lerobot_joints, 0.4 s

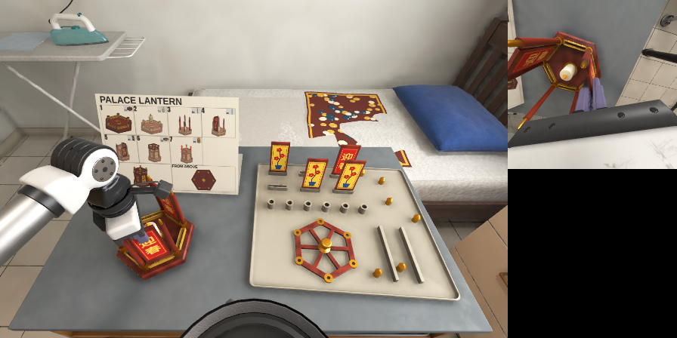R joints -109 95 83 131 81 91 41, 506 239 162, 1 -3 -100, -90 -44 0, 4. Torso joints 634. Base. Head 0 47. Camera 249 0 646, 68 0 -73, 0 -100 0
{"j1.pos": -108.7, "j2.pos": 94.7, "j3.pos": 83.4, "j4.pos": 130.9, "j5.pos": 80.9, "j6.pos": 90.6, "j7.pos": 41.0, "grip.pos": 4, "t1.pos": 634.5, "forward.pos": 0.0, "left.pos": 0.0, "turn_left.pos": 0.0, "pan.pos": 0.1, "tilt.pos": 47.1}

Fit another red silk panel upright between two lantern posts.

{"j1.pos": -108.9, "j2.pos": 94.5, "j3.pos": 83.9, "j4.pos": 130.8, "j5.pos": 81.4, "j6.pos": 90.5, "j7.pos": 41.4, "grip.pos": 0, "t1.pos": 634.4, "forward.pos": -0.1, "left.pos": 0.0, "turn_left.pos": 0.0, "pan.pos": 0.0, "tilt.pos": 47.1}
